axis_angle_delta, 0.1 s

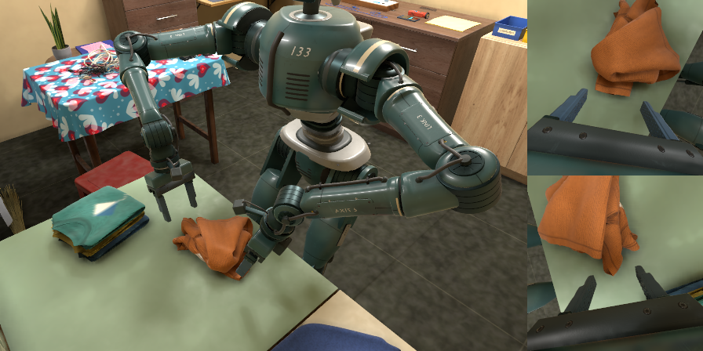R 421 -57 62, 1 25 -97, 100 3 2, 70. L 377 186 60, 14 -39 -91, -95 -31 -1, 94. Base. Camera 747 640 738, -53 -59 -61, -75 67 -1

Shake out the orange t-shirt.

right position: 0.1 0.1 -0.4
left position: 0.1 -0.1 -0.3; rotation: 0.32 -0.27 0.91 0.1
base: 0.0 0.0 0.0
